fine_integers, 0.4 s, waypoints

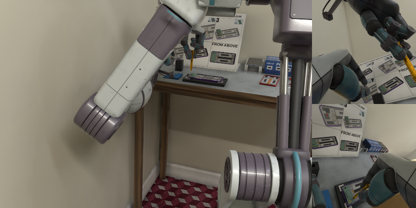R 587 258 938, 5 -7 -100, 50 -86 9, 0, tips 21 46 153, 25 69 155, 9 56 79. L 672 355 903, 88 -31 -36, -41 -10 -91, 0, tips 22 -45 154, 25 -71 155, 9 -55 93. Base. Camera -817 214 1254, 92 13 -37, 15 -99 3
58685,25806,93822,29543,7976,453,0,2135,4589,15284,2475,6905,15498,877,5598,7868,67215,35512,90346,-14857,16515,-13424,0,2201,-4532,15369,2464,-7086,15502,864,-5450,9264,0,0,0

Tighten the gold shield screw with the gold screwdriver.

58720,25803,93667,30131,5029,264,0,2528,6377,14681,2749,5192,14868,876,5601,7860,67212,35518,90280,-14863,16522,-13421,58,2184,-4540,15368,2442,-7085,15561,864,-5510,9275,-1,10,0
